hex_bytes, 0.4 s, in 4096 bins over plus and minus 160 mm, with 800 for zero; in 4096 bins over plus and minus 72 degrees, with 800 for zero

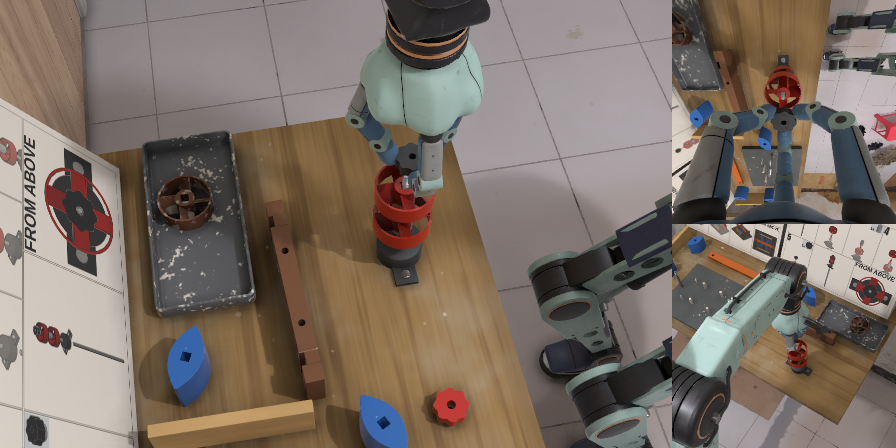R 60 641 448, 0 100 0, 94 0 -34, 23, tips 0 -19 146, 17 10 146, -16 10 146. Base. Camera 1684, -1 86 51, 100 1 0

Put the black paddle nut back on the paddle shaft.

8487B78AB7FA808640F1C800800800800800800800800800800800800
